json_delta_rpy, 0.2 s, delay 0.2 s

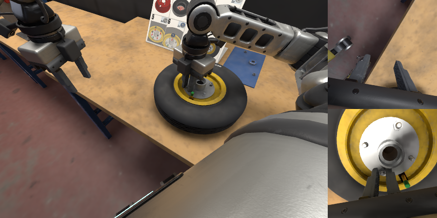R 341 -282 84, 0 0 -100, -99 -16 0, 14. L 466 10 152, 0 0 -100, 65 -76 0, 50. Base. Head -32 54. Camera 102 -39 408, 50 -31 -81, -53 -85 0

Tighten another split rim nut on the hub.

{"right": {"position": {"x": 0.0, "y": 0.0, "z": 0.9}, "rotation": {"roll": 0.3, "pitch": 0.2, "yaw": 25.0}, "grip": 0.24}}
